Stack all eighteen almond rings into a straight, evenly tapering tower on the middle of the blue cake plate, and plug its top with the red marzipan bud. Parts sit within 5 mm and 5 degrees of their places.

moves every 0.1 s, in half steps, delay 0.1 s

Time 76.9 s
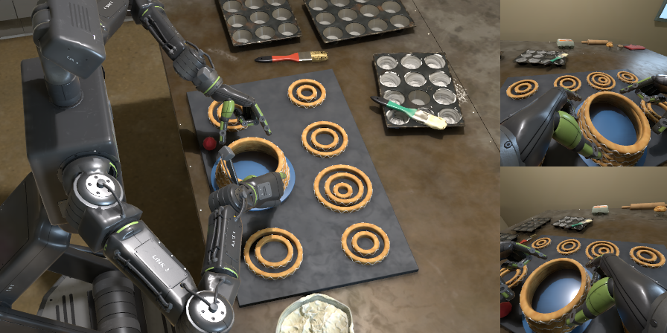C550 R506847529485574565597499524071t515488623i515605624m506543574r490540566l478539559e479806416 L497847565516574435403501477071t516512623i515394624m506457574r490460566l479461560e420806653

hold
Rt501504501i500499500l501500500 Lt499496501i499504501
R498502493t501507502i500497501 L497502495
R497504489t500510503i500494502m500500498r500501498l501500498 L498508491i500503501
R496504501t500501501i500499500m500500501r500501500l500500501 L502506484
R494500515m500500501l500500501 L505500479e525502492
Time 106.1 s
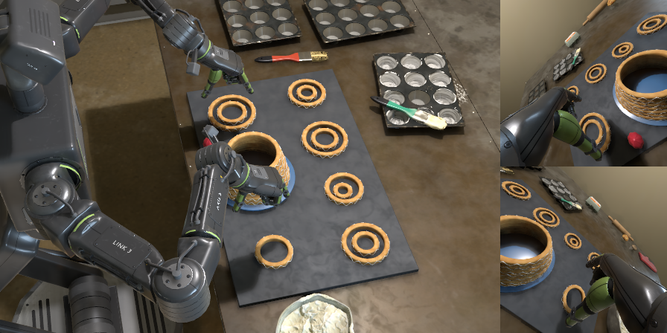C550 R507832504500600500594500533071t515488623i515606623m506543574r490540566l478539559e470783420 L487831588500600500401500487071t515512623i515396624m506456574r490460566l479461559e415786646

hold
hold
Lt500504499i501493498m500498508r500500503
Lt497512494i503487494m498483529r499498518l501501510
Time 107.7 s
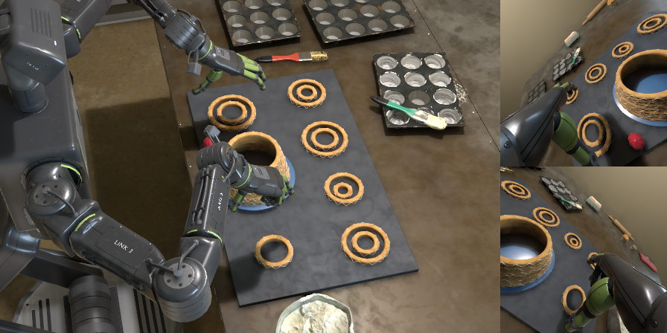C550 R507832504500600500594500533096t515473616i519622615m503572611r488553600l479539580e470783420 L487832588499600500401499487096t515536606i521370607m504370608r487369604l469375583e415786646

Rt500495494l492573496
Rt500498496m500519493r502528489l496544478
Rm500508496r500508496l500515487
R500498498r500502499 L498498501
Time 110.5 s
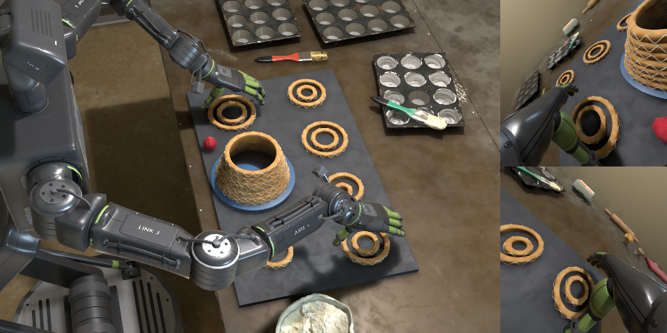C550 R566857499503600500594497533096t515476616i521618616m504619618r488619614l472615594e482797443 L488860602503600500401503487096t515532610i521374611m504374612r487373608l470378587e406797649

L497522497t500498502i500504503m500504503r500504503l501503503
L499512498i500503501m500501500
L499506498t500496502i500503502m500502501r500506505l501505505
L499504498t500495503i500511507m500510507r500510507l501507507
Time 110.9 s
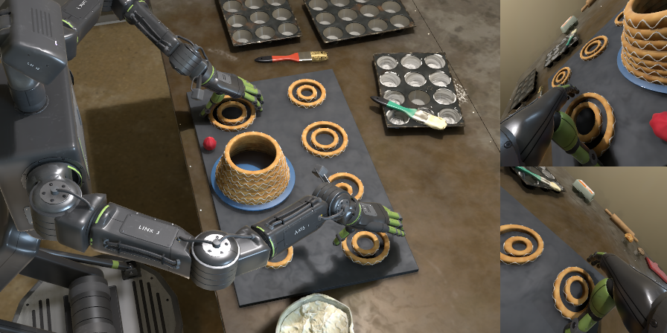C550 R566857499503600500594497533096t515476616i521618616m504619618r488619614l472615594e482797443 L488865601503600500401503487096t515530613i521378614m504376614r487377611l471381590e406799649

Lt500490506i500511507m500511508r500512508l500509508
Li500512508m500512508r500513507l500511508
Lt500497503i500501501m500506503r500506503l500509506
L498500500t500502498i500501499m500499498r500501500l500501501
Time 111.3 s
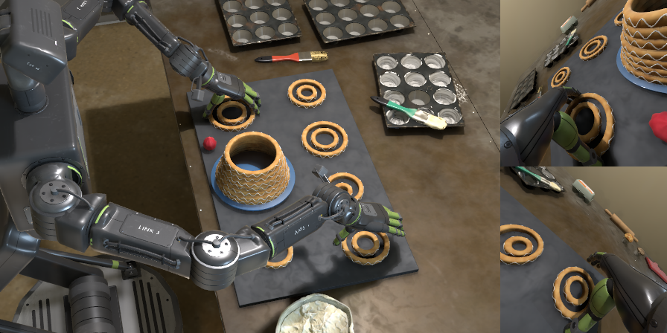C550 R566857499503600501594497533096t515476616i521618616m504619618r488619614l472615594e482797443 L488865601503600500401503487096t515524617i521386620m504385621r487390620l472393600e406800649

Lt500498500i500503500m500499498r500498499
Lt499496500
Lt500492503i500505502m500505502r500501500l500503502
L498490500r500501500
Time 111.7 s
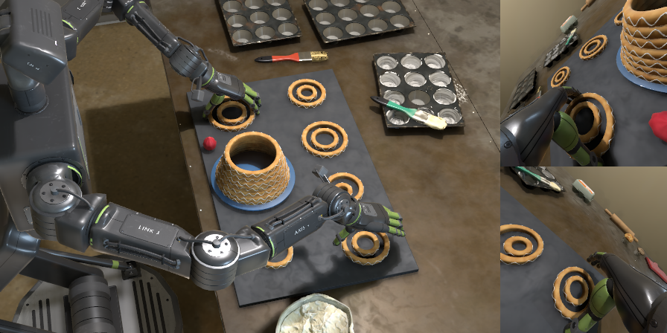C550 R566857499503600500594497533096t515476616i521618616m504619618r488619614l472615594e482797443 L488865601503600500401503487096t515523616i521386619m504384620r487389619l471392600e406800649

L498482500t499495502i500507503m500506503
L500472500t498496501
L500466498t497497501
L499464498
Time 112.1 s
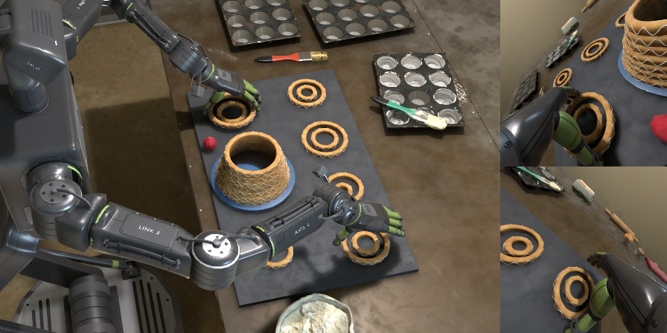C550 R566857499503600500594497533096t515476616i521618616m504619618r488619614l472615594e482797443 L488861601503600500401503487096t516521618i521385619m504385621r487389619l471395602e406799649

L497466497
L496478499
hold
hold
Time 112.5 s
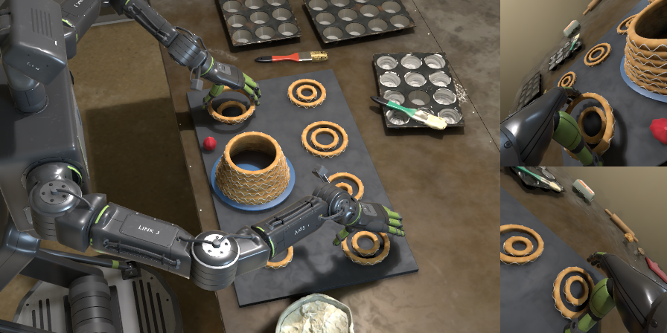C550 R566857499503600501594497533096t515476616i521618616m504619618r488619614l472615594e482797443 L488856601503600500401503487096t515522617i521386620m504385621r487389619l471395602e405797649

hold
L499478496
L500456490
L507438473
L512430451t500498500m500505501r501502501e542470488
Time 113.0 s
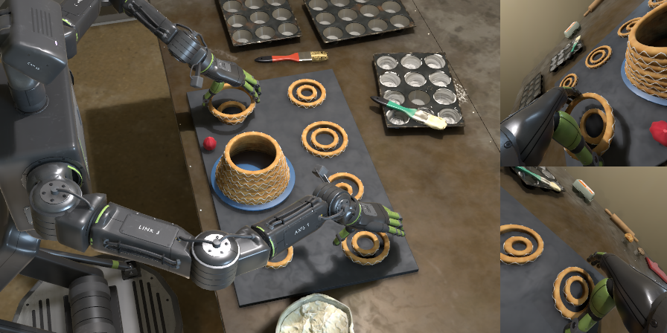C550 R566857499503600500594497533096t515476616i521618616m504619618r488619614l472615594e482797443 L488852600503600500401503487096t515522617i521386620m504385621r487389619l471396602e406795649

R499498498 L514430431
L516436417
L518446408
L523454405t497498501i499507503r500502501
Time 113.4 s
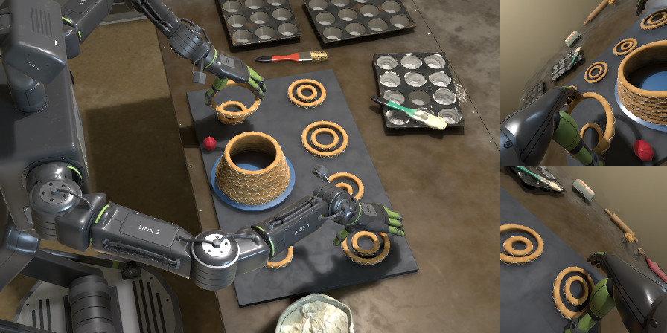C550 R567857499503600500594497533096t515476616i521618616m504619618r488619614l472615594e482797443 L492836584503600500401503487096t517522617i521386620m504385621r488389620l471396602e422788642

L525462403e584476440
L524470401e583476429
L524484401i500506502r501503501e578488424
L523498403e570496422
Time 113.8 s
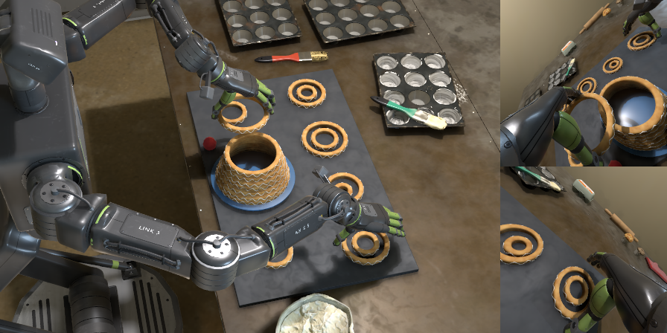C550 R567857499503600500594497533096t515476616i521618616m504619618r488619614l472615594e482797443 L497830566503600500401503487096t515523617i521386620m504385621r487390620l471396602e436785632

L522518417
L519532439
L510536465
L503528486
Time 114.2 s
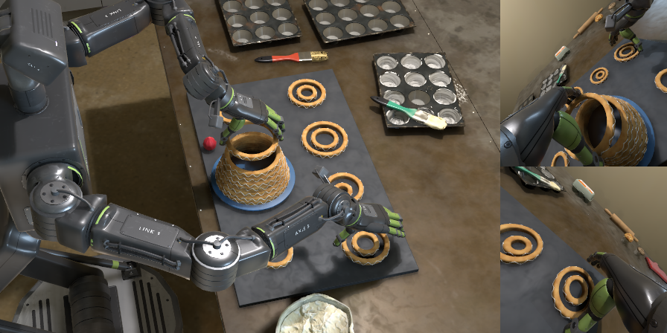C550 R567857498502600501594497533096t515476616i521618616m504619618r488619614l472615594e482797443 L502834547502600501401502487096t515523617i521386620m504385621r488390620l471396602e449787616

L499516498
L498504501
hold
hold
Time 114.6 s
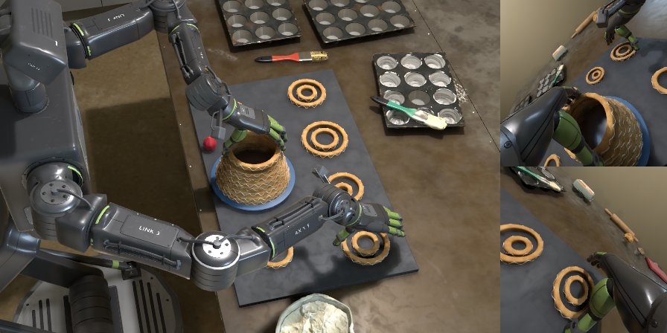C550 R567857499503600501594497533096t515476616i521618616m504619618r488619614l472615594e482797443 L503838546503600500401503487096t515523617i521386620m504385621r488390620l471396602e449789615

L496500501
L496502501
L496504501
L498504500
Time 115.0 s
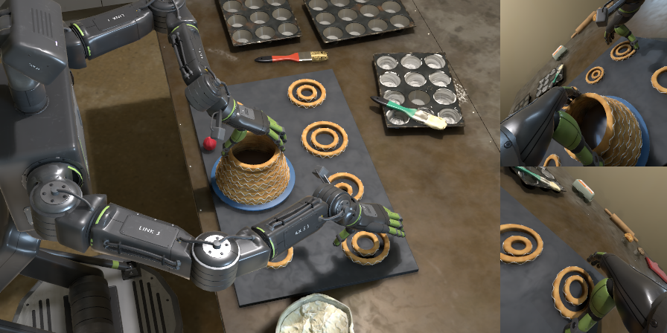C550 R567857498503600501594497533096t515476616i521618616m504619618r488619614l472615594e482797443 L502839546503600500401503487096t515523617i521386620m504385621r488390620l471396602e449789615

L498504500
Lt502499501i499504502m500503501r500502501
L498498501t499499500i500501500m500501500r500501500
L498496501t499501499i500499499m500499499r500499499l500499499
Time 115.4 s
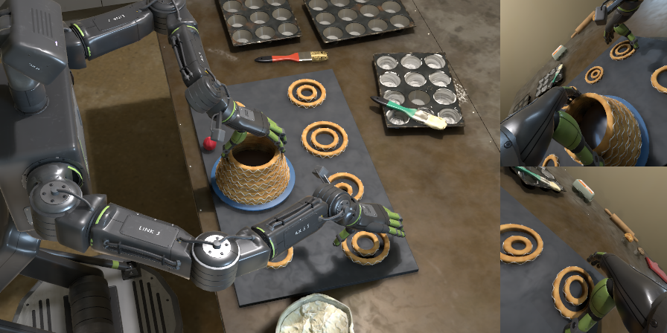C550 R567857498503600501594497533096t515476616i521618616m504619618r488619614l472615594e482797443 L503839546503600500401503487096t517524617i521386620m504386621r487390620l471396602e449790615

Lt499502498i500497497m500496497r500496498l500496497
Lt499505497i500495496m500495496r500495497
Lt499512490i500486489m500487489r500482487l497479481
Lt500511490i500487489m500487489r500485488
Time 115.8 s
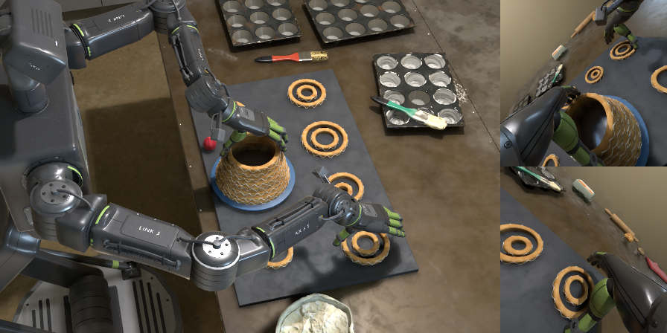C550 R567857498503600501594497533096t515476616i521618616m504619618r488619614l472615594e482797443 L503839546503600500401503487096t515528615i521382616m504381618r487386617l472394601e449789615

Lt500506493i500491492m500491492
L498494501i500497497r500495495l499494493
L500484502
L502472507
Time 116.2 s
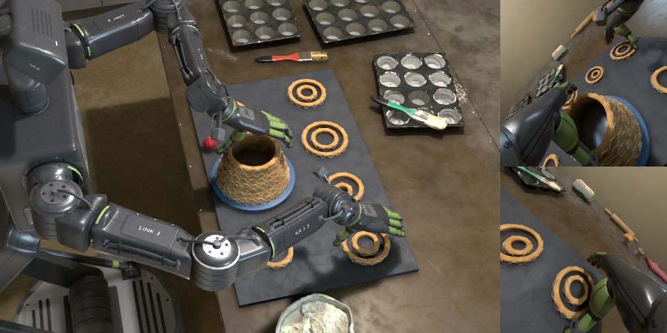C550 R567857498503600501594497533096t515476616i521618616m504619618r488619614l472615594e482797443 L503838546503600500401503487096t515536606i521371607m504370608r487371605l469376585e449789615

L515460516
L532454528t500496505i500505505m500505505r500504504l502504505e494474507
L552460541e491476512
L565474553t500496504m500505504r500504504l502505505
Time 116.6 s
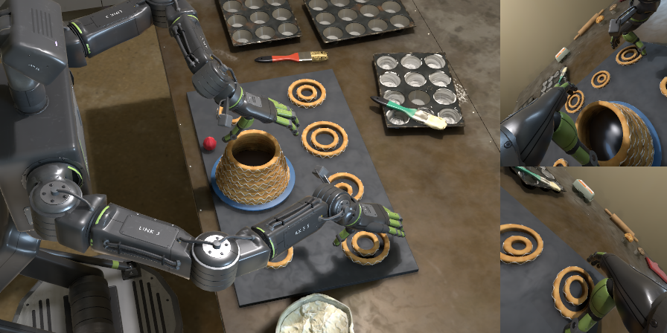C550 R566857498503600501594497533096t515476616i521618616m504619618r488619614l472615594e482797443 L510830551503600500401503487096t515533610i521374610m504373612r487373607l470378587e448784617

L577486556t500497503i500504504m500504504r500505504l501503503
L580498554t500497502
L578516554t500497502i500501500m500501500
L576532553i500503501m500502500
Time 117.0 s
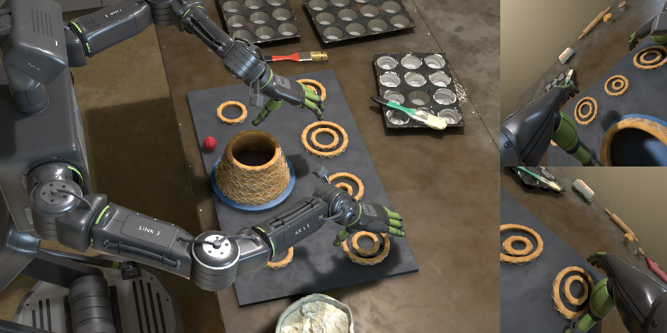C550 R567857499503600501594497533096t515476616i521618616m504619618r488619614l472615594e482797443 L525829562502600500401502487096t515530613i521377614m504377615r487377611l471381590e448785617

L572542552i500501500m500501500e513524480
L569548547i500502502m500501501e514522477
L560558541t500496502i500503502m500502501
L549568535t500500499i500499500m500499500
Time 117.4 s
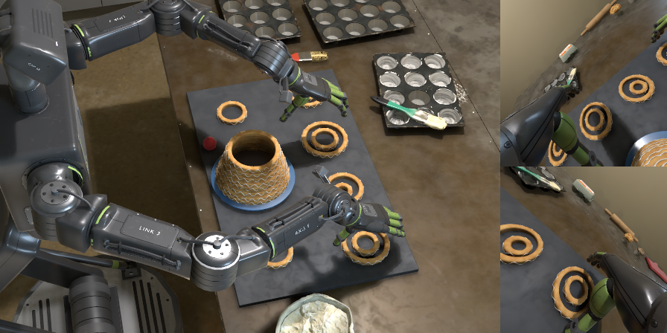C550 R567857499503600501594497533096t515476616i521618616m504619618r488619614l472615594e482797443 L541838572502600500401502487096t515528614i521379614m504378615r487378611l471381590e451789613

L537570527t500501500m500499500
L522568520
L508558510t501502499
L501542502
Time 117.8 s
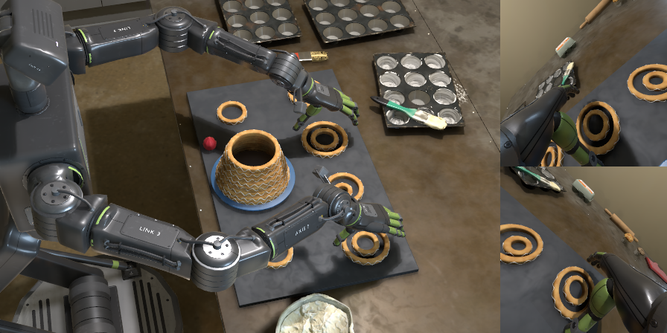C550 R567857499503600501594497533096t515476616i521618616m504619618r488619614l472615594e482797443 L548853578502600500401502487096t515528614i521378614m504377615r487378611l471381590e453798608

L498520500
hold
L496498501
hold
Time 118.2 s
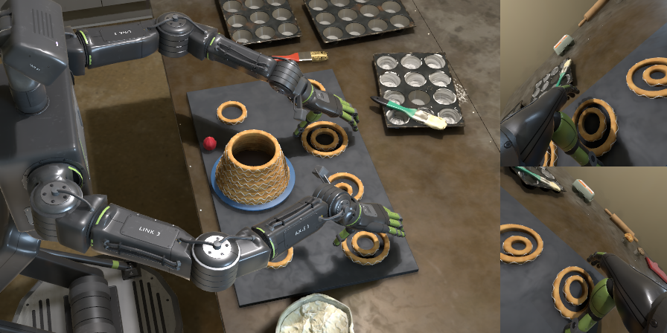C550 R567857498503600501594497533096t515476616i521618616m504619618r488619614l472615594e482797443 L549857578503600500401503487096t515529613i521378614m504377615r487378611l471381590e453801607

L498502501
L498516500
L499530498t500499501i500502501m500501500r500502502l500502502
L499530498t500496503i500504502m500502501
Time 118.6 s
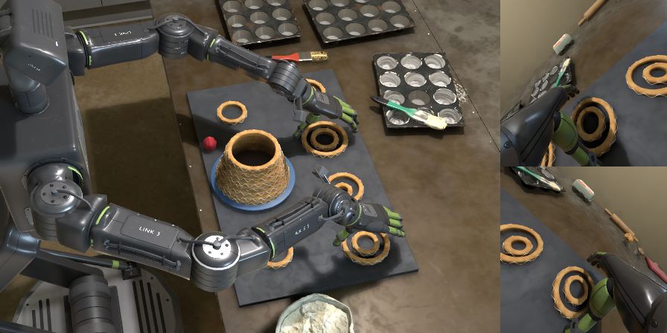C550 R567857498503600501594497533096t515476616i521618616m504619618r488619614l472615594e482797443 L549860578503600500401503487096t515529613i521378614m504377615r487378611l471381590e453802607

L498520500i500504503m500504503r500503503l501503503
L498510501t500498501i500501501m500501501
L496506501t500496501i500502501m500501500r500505503l500504504
L496502499t500496503i500511507m500511507r500512507l500509507
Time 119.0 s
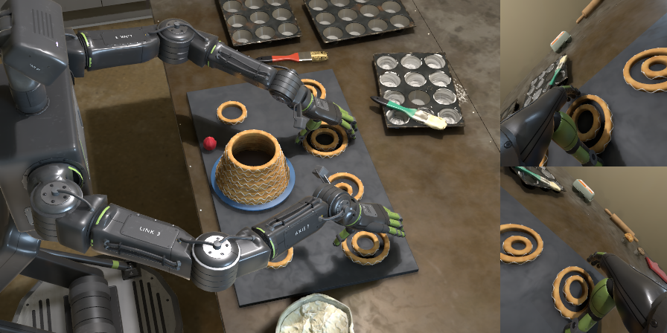C550 R567857499503600501594497533096t515476616i521618616m504619618r488619614l472615594e482797443 L549865578503600500401503487096t515525616i521382616m504380617r488381615l472385594e453805605

L496502501t500490506i500512508r500513507l500511508
Lt500491505i500513506m500511507r500512505l500510507
Lt500491504i500503501m500513503l500508505
Lt500500499i500505502m500501500r500503500l500503502
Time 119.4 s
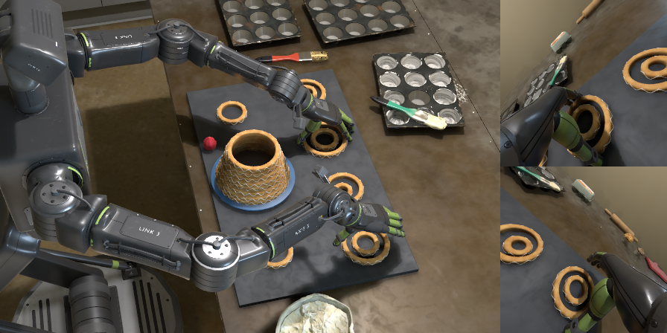C550 R566857498503600501594497533096t515476616i521618616m504619618r488619614l472615594e482797443 L549864577504600500401504487096t515521619i521391623m504390624r487395622l472397603e453805605

L496504501t500495500i500506502r500501500
Lt500493501
L496502501t500492503m500499500r500501500
L496494501m500502500
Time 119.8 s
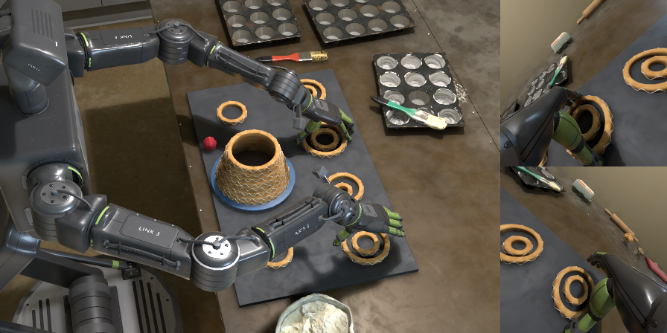C550 R566857498503600501594497533096t515476616i521618616m504619618r488619614l472615594e482797443 L549865577504600500401504487096t515521618i521391623m504390623r487396621l472398603e453805605

L498486500t499494502e503488495
L498476500e505480497
L498466500e502484499
L496462501t499495501e500488502
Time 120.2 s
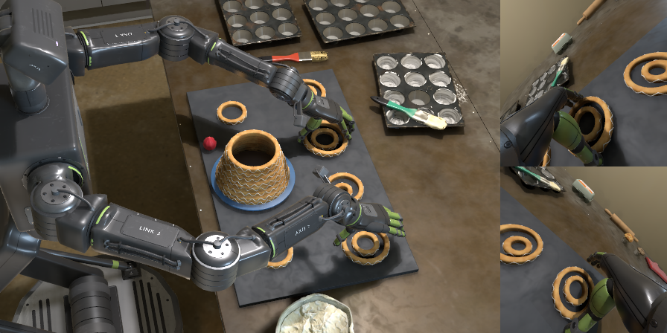C550 R567857499502600501594497533096t515476616i521618616m504619618r488619614l472615594e482797443 L549861577503600500401503487096t515518619i521396625m504391623r487397621l472398603e453802605

L496464501t500496502i500502501m500503502r500502500l500502501e501482502
L496478501t500497501e502486500
Lt501501501i500500499m500503502r500503500l500502501e500496498
Lt500494503i500500499m500504500l500499499
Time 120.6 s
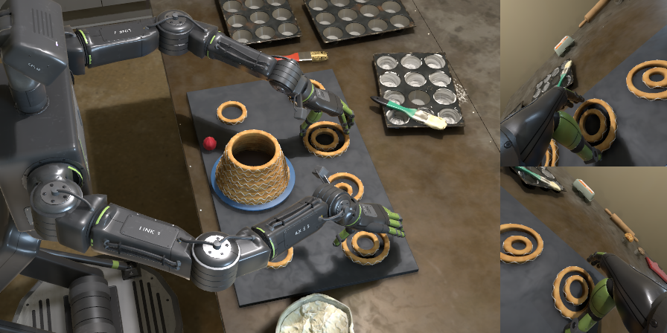C550 R567857498503600501594497533096t515476616i521618616m504619618r488619614l472615594e482797443 L549856577503600500401503487096t515513621i521401626m504394625r487399621l472400605e453799607

Lm500505500
Lt500492503m500505500l500498499
Lt500498501i500498500m500502500r500499500l501499500
L500496500t500508497i500490496m500492497r500490497l500493496
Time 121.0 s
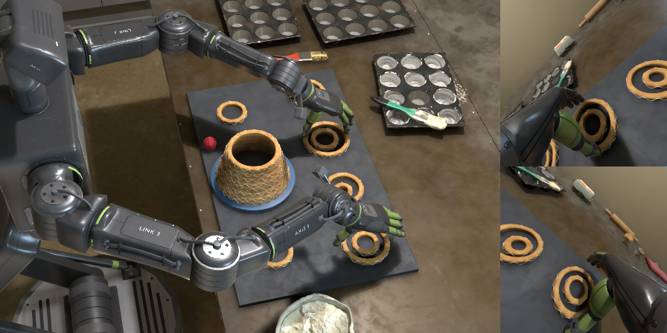C550 R567857498503600501594497533096t515476616i521618616m504619618r488619614l472615594e482797443 L549856577503600500401503487092t515507624i521401625m504400625r487400621l472398603e453799607

L504502501t499517493i500483492m500486494r500484494l500486490
L504510501t500520490i500481490m500481492r500480491
L500522500t503514492i500486492m500486493r500486493
L498528500t500507495l500495495
